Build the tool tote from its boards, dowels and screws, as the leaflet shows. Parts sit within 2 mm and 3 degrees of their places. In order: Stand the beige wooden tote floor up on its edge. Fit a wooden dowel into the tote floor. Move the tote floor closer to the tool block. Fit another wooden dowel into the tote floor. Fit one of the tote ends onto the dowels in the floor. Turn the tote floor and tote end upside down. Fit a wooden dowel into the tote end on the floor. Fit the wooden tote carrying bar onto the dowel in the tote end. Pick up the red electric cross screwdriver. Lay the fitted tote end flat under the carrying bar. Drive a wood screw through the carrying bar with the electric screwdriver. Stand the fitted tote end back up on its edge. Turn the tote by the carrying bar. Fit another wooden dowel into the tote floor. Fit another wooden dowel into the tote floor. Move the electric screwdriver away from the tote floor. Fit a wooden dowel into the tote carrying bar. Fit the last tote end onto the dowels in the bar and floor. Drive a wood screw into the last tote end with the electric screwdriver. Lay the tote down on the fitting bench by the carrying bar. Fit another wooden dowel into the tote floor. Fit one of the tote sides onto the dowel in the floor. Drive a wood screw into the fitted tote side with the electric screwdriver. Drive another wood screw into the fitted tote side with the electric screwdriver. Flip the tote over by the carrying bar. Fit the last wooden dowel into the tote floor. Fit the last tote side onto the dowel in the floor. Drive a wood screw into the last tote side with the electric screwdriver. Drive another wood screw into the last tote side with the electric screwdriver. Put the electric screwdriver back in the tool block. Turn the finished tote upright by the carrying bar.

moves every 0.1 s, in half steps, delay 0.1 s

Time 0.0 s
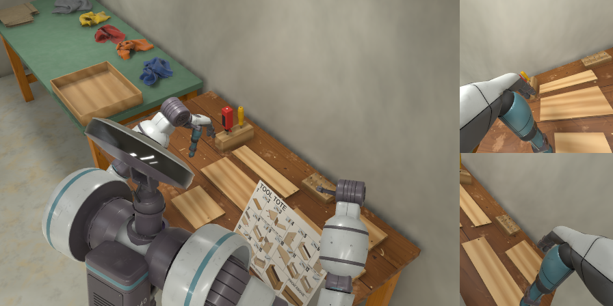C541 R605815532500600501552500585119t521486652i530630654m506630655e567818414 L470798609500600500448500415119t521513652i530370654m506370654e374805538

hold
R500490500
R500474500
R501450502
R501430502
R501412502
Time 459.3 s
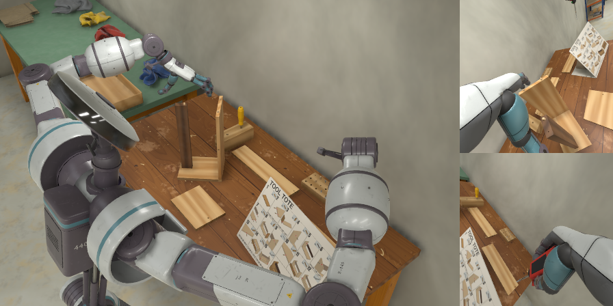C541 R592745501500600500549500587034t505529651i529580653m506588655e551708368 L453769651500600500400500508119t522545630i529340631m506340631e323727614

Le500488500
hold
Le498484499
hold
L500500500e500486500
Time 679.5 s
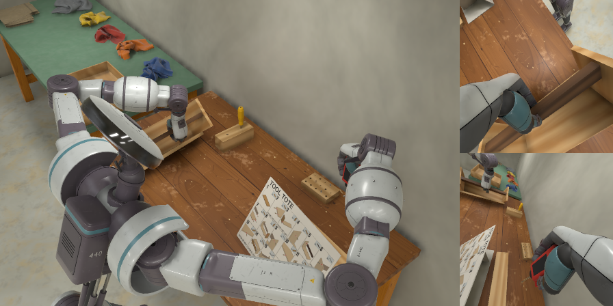C541 R596766530500600504491496600031t499531649i530577653m508589655e569732397 L431825661457564564457423548013t518458653i524425653m505424654e338745624

L509530474513502512500
L506530475513500512500
L505530476513500512500
L507532478513500512500
L507532480513500512500
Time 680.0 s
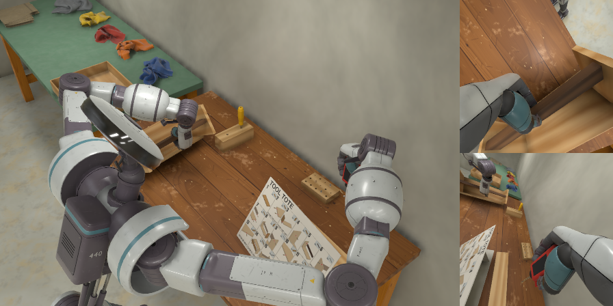C541 R596766530500600504491496600031t499531649i530577653m508589655e569732397 L436829655451549572466413536013t518458653i524425653m505424654e350746628

L507532480513500512500
L506532482513500512500
L506532482514500511500
L506532482514500511500
L508532483514500511500
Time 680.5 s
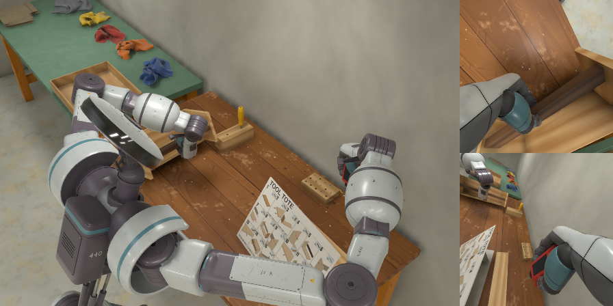C541 R596766531501600504491496600031t499531649i530577653m508589655e569732397 L439834650447536577473407526013t517457652i524424653m506423655e360748631

L508532483513500512500i505529487e553510509
L508532483513500512500
L509530484514500511500
L506530485514500511500
L506530485514500511500
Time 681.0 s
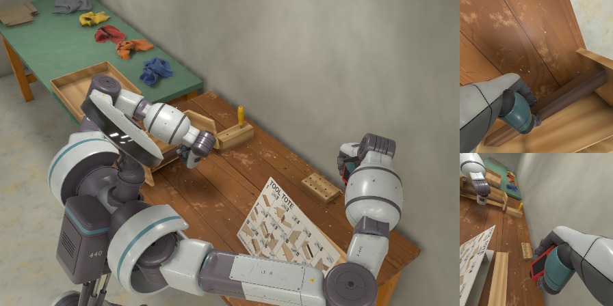C541 R596766531501600504491496600031t499531649i530577653m508589655e569732397 L442841646444521580483403514013t518457652i527424653m506422655e373752633

L505528486512500511500
L506526489513500510500t509455477
L504522491511500508500
L503522490511500508500
L503522490510500507500
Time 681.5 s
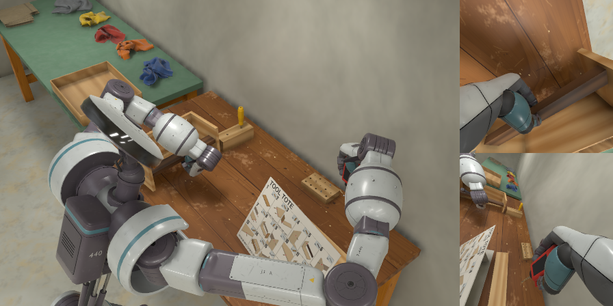C541 R596765531501600504491496600031t499531649i530577653m508589655e569732397 L445847643443508582491400503013t518456652i527424653m506422655e385757633

L502520491510500507500
L502514494508500506500
L501510496
L500506497502500501500
hold
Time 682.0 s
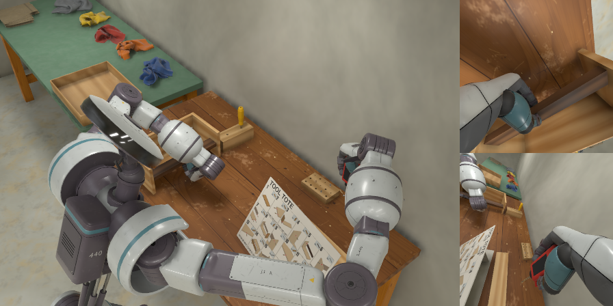C541 R596765531501600504491496599031t499531649i530577653m508589655e569732397 L446850641443500582496400497013t518457652i527424653m506422655e392761633

hold
hold
L500496500502500501500t510454476m500518492
hold
hold
hold
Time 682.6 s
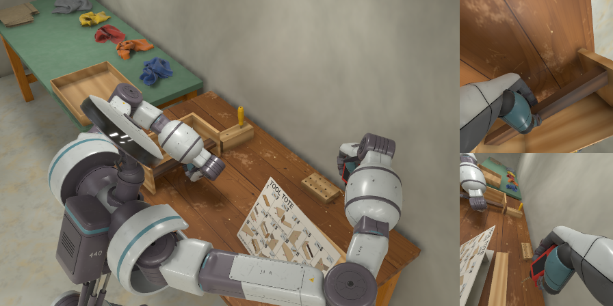C541 R596766531501600504491496600031t499531649i530577653m508589655e569732397 L445850641443499582496400496013t518457652i527424653m505422655e393762633

L500502497498500499500t508459480i502528488m501516493
Lt504480493i501512496m501507497
L500502500501500498500t501500500i501500500m501500500
Lt501500500i501499500m500499500
Lt500500499i500499500
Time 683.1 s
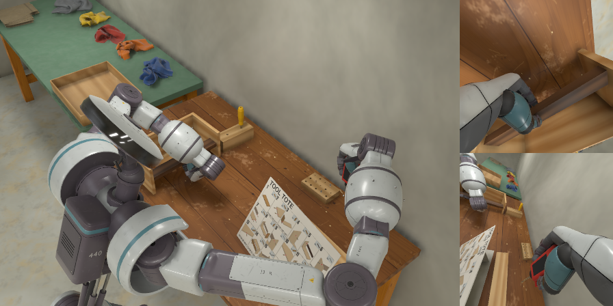C541 R596765531501600504491496600031t499531649i530577653m508589655e569732397 L446850641443500582496400497016t518459653i527423654m505422655e393762633

Lt500499500i500499500m499499500
Lt500500499i500498500m500498500
Lt501505500i501494500m500494500
Lt502511500i501490501m501492500
Lt503516500i502487501m501490500
Lt502512500i502489500m501492499
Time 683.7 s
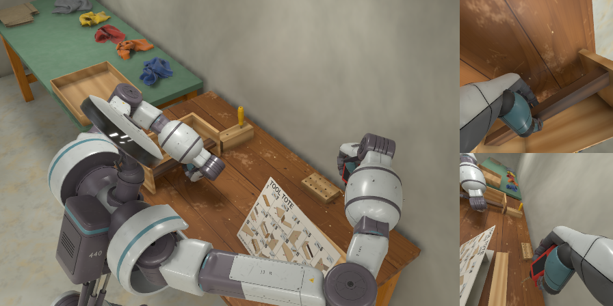C541 R596765531501600504491496600031t499531649i530577653m508589655e569732397 L446851641443500582496400496032t519467653i527415654m505414655e393762633

Lt501506500i502494500m501496499
Lt501501500
Li501501500
Li500502500
Li500503500
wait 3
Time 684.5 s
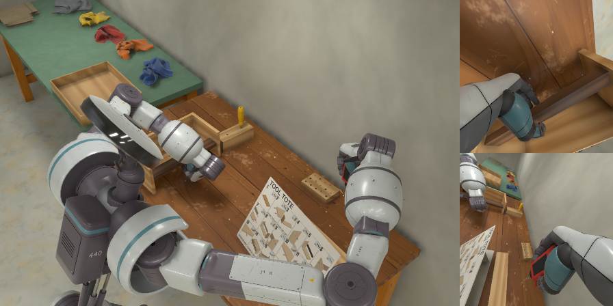C541 R596765531501600504491496600031t499531649i530577653m508589655e569732397 L446851641443500582496400496046t522476653i530409654m506409654e393762633

hold
L500502500
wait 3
L506502489
L513506475
L523506462
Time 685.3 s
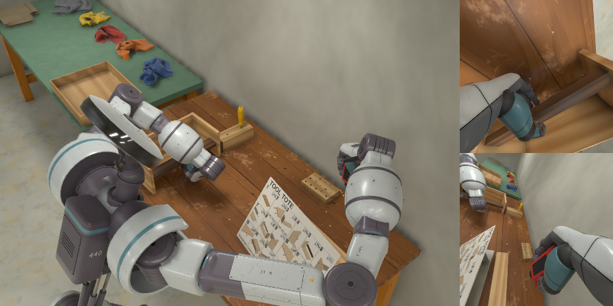C541 R596765531501600504491496600031t499531649i530577653m508589655e569732397 L446851641443500582496400496046t522476653i530410654m506409654e393762632

L532502454
L540500445e553512492
L544500438e563510489
L544500438e573496489
L539500444e568492488
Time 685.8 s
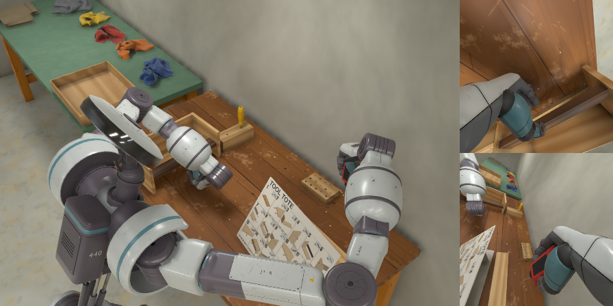C541 R596765531501600504491496600031t499531649i530577653m508589655e569732397 L454852628443500582496400496046t522476653i530410654m506409654e405766631

L530500460e550496490
L517500473
L508502486
L501500496497500500500
L500500500
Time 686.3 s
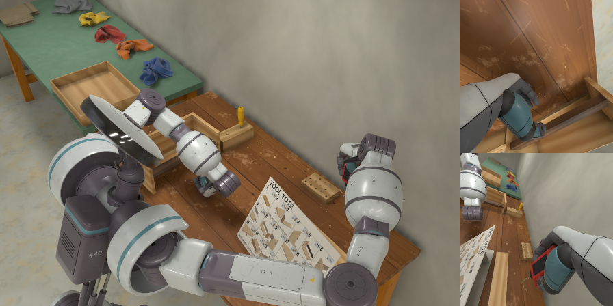C541 R596766531500600504491496600031t499531649i530577653m508589655e569732397 L461852619443499582496400496046t522476653i530410654m506409654e416765628

L500500500500500500500
L500500500i500499500
Lt500504501i500494501m500505498
Lt499515503i497481503m500523484
Lt500528501i494474501m501533464
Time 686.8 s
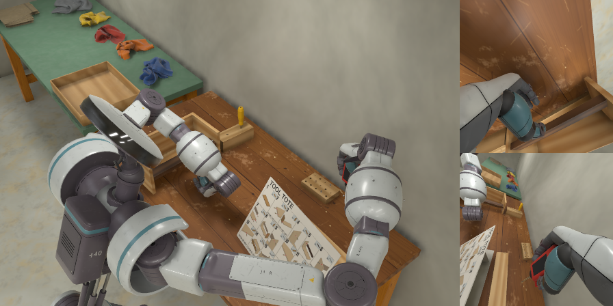C541 R596766531501600504491496600031t499531649i530577653m508589655e568732397 L461852619443500582496400497047t522476653i530408655m506409654e416765628

Lt500532498i493469497m502528452
Lt501524497i495479496m502515460
Li497488497
Lt500505499m501503491
Lm500501493
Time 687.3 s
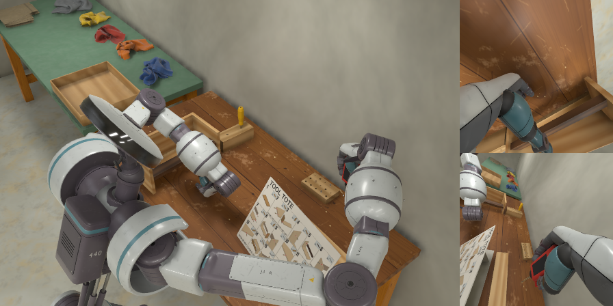C541 R596765531501600504491496600031t499531649i530577653m508589655e568732397 L461852619443500582496400497084t522513652i522371653m508445600e416765628

L503498500498500499500t500495501i500501500m500500495
L518492503496498495500t500491501i500505501e512478501
L536484505493496490500t500489501i500507502e524460501
L563474509488494483500t500489500i500509501e522458501
L584466510481494479500t500489500i500510501e512468501
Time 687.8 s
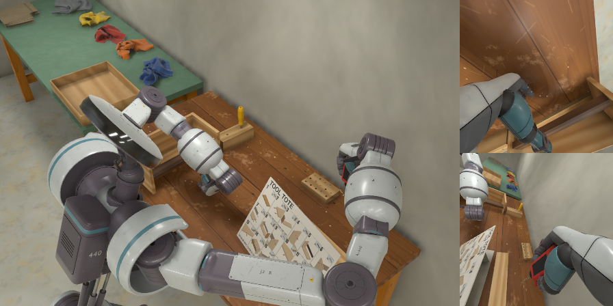C541 R595765531501600504491496600031t499531649i530577653m508589655e569732397 L464850619442504582493400499074t522505653i522375654m508446593e418762628

L598458515479492475500t500489500i500511500e507472500
L602456516477492473500t500490500i500511500e511478498
L604456517477492471500t500490495i500511499e511478498
L604456517477492471500t501489488i500511494
L604456517477492471500t502490484i501511488
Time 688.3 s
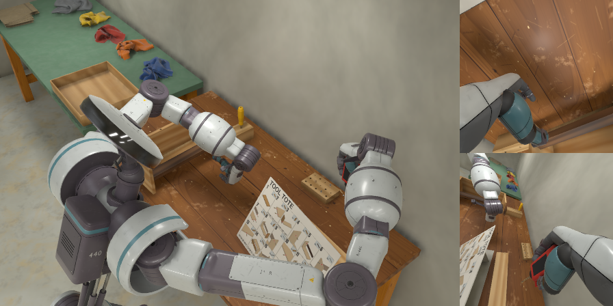C541 R596765531501600504491496600031t499531649i530577653m508589655e569732397 L489842622440530574471405516049t522489653i522392655m508446593e422755628

L605458516477492471500i502510484
L605464516477492471500t501494490i502509486
L605470516477492471500t500492495i502509492
L601484515475492469500t500490497i502509497
L599496514477492468500t500490499i501510499
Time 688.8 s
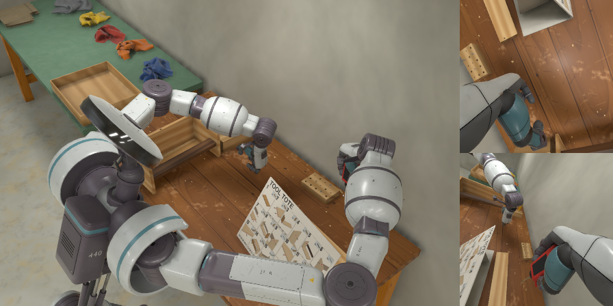C541 R596765531501600504491496600031t499531649i530577653m508589655e569732397 L516833625446559560448420530027t524475634i525410636m508446593e427754626

L595510513477492468500t500494500i501510500
L593518509478492469500i500505500
L590530507478492469500t500496500i500504500
L590534507477492468500t500498500i500501500
L589536504477492468500t501497497i502508497m500500498
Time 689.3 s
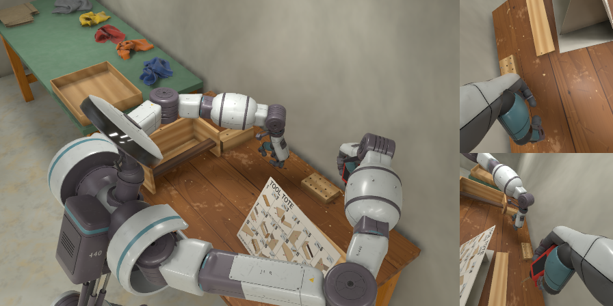C541 R596765531501600504491496600031t499531649i530577653m508589655e569732397 L541837626460582541427444539012t524465634i526421635m508446593e434761623

L590530502477492468500t500502500i500501500m500499500e531540478
L594524497477492468500t500499500m500500501e536536475
L595514496477492468500t500497500i500501500m500500501
L597508490478492469500t501487495i502511495m500500497
L600502487478490469500t500498500i500499500m500500499
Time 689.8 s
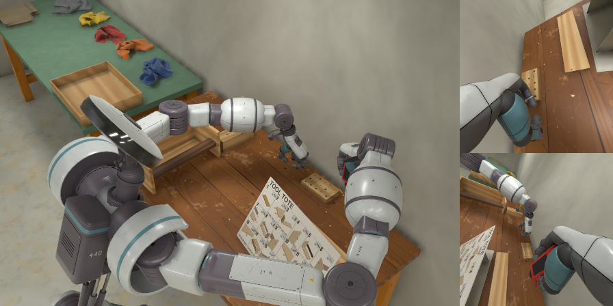C541 R596765531501600504491496600031t499531649i530577653m508589655e569732397 L566843625481596519413475542008t524463633i526424635m508446593e444771616

L603500482477490468500t500500502m500500501
L598506483478492469500t499504503m500500502
L572532486485494476500
L544560491491496486500t500501500
L520564497
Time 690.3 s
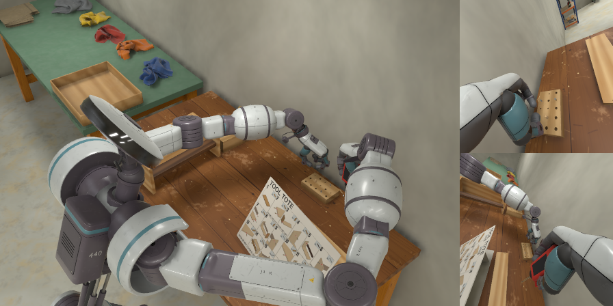C541 R596765531501600504491496600031t499531649i530577653m508589655e569732397 L591845621504600499407504537005t524460633i527423635m508445593e459779603

L506550499
L499524502
L497512498501500498500
hold
L500500500
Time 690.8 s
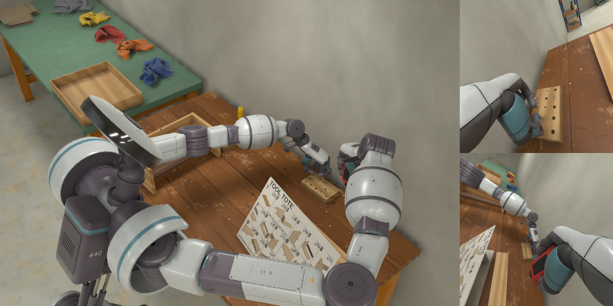C541 R596765531501600504491496600031t499531649i530577653m508589655e569732397 L594855620507600497407508536006t524460633i527423635m508445593e462785598

hold
hold
L498514499500498500500e500500500
L498528499e502506497
L498536499e506512489
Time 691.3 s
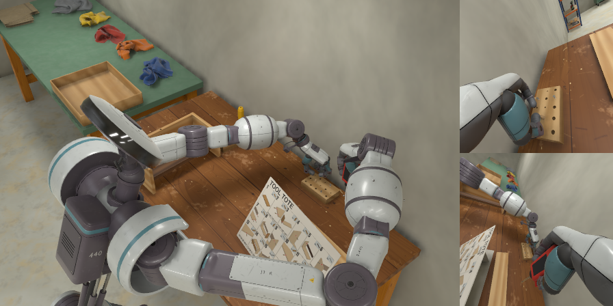C541 R596765531501600504491496600031t499531649i530577653m508589655e569732397 L594856620507600497407508536006t524460633i527423635m508445593e462785598

L498536499
L500528500
L500526500
L500516500
hold
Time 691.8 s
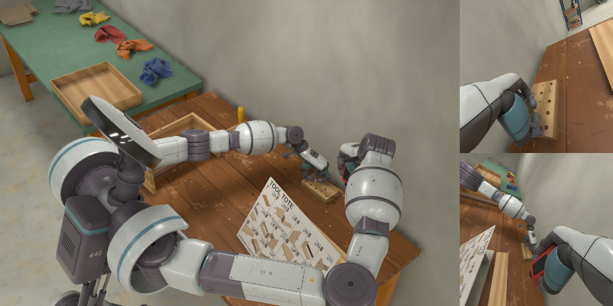C541 R596765531501600504491496600031t499531649i530577653m508589655e569732397 L594865620507600497407508535006t524460633i527423635m508445593e465788594

hold
hold
L498504499
L500508500
L500508500
hold
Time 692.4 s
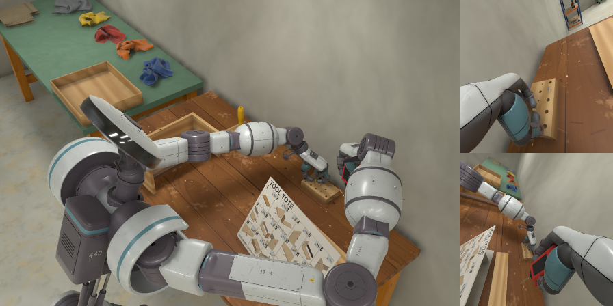C541 R595765531501600504491496599031t499531649i530577653m508589655e569732397 L594865620507600497407508535005t524460633i527423635m508445593e465788594

hold
L500504500
Lt500499501i500501501
L500502500t500496501i500504501
hold
Lt500496501i501505500
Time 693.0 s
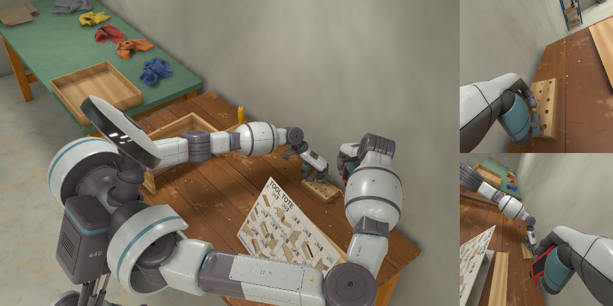C541 R596765531501600504491496600031t499531649i530577653m508589655e569732397 L594865620507600497407508536003t524458633i527425636m508445593e465788594

Lt500497500i501506500
Lt500497500
Lt500497500i500499500
Lt500500499i500501499
Lt500499498i500503498m500500498
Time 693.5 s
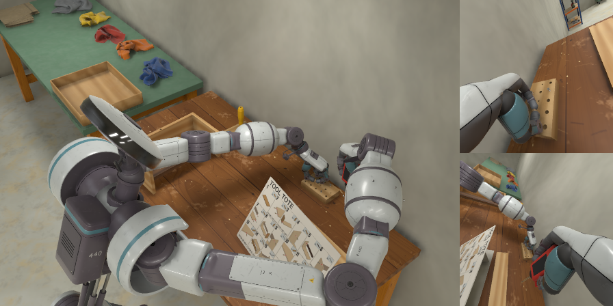C541 R596765531501600504491496600031t499531649i530577653m508589655e569732397 L594865620507600497407508536000t524455634i527430636m508445593e465788594

Lt501497498i501507497m500501496
hold
Lt501496499m500500496
Lm500500496
Lm500500496
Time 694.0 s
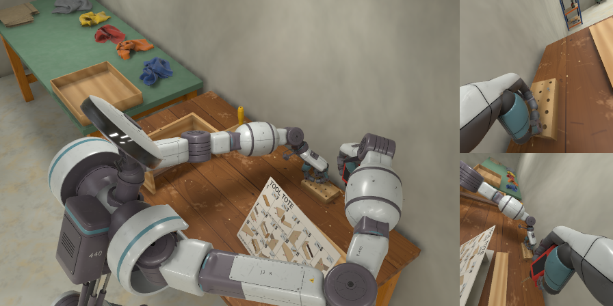C541 R596765531501600504491496600031t499531649i530577653m508589655e569732397 L594865620507600497407508536000t524455632i527431635m509446589e465788594

Lm500500496
E502499
Lm500500496 E516494
Rt517544486i500478491m498478491 E543484
Lm500500496 E578471
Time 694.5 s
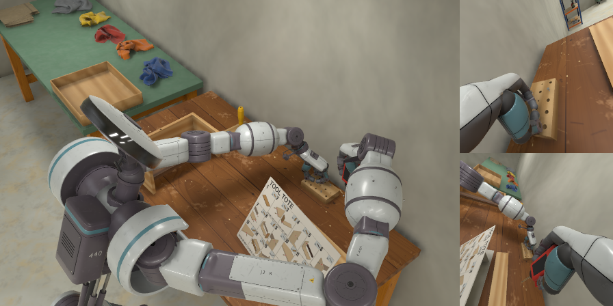C541 R596765531501600504491496600031t499531649i530577653m508589655e569732397 L594865620507600497407508536000t524454632i527431635m509446583e465788594

E611459
Ri499480492m499479492 E635449
Lm500498499 E648445
E647445
E633450
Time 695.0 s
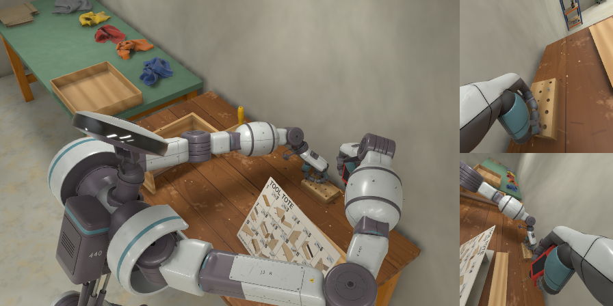C541 R596765531501600504491496600032t500530650i532577653m506589655e569732397 L594865620507600497407508535000t524454632i527431635m509445579e465788594

E606460
Rt514544485 E570474
hold
hold
hold
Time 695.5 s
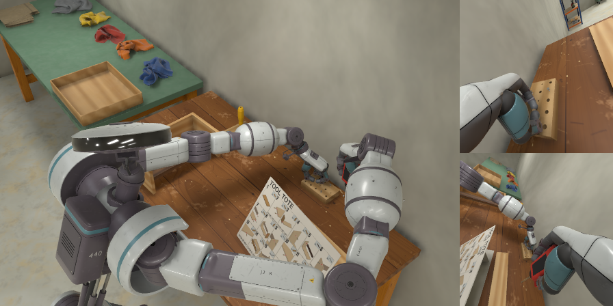C541 R596765531501600504491496600032t500531650i532577653m506589655e569732397 L594865620507600497407508535000t524454632i527431635m509444579e465788594

hold
hold
hold
L498492500
L498480500
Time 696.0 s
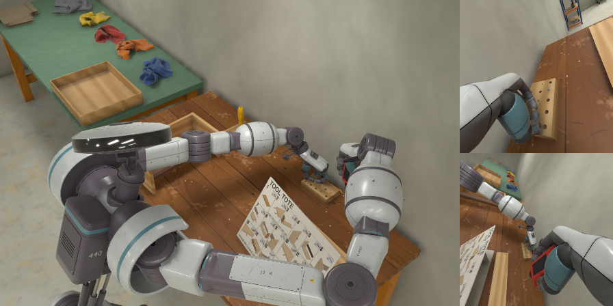C541 R596765531501600504491496600032t500531649i532577653m506589655e569732397 L594865620507600497407508535000t524454632i527431635m509444579e465788594

L500470500
L500466500
L498458500i501504498
L496444499498500498500t500498499i500503499
L481422503493504491500i500502500m500501502e449482550
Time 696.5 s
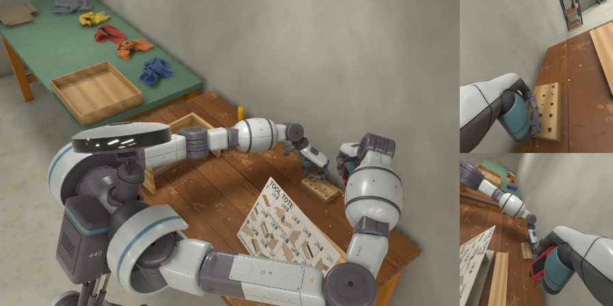C541 R596765531501600504491496599032t500531649i532577653m506589655e569732397 L593859620507600497407508535000t524455633i528431635m509444579e462786598

L462408508490508484500m500501503
L450398510487510480500m500501503
L446398507483510479500t501497499i501504498
L446398509483510479500m500500499
L446398509483512477500t501496498i501505497e427502539
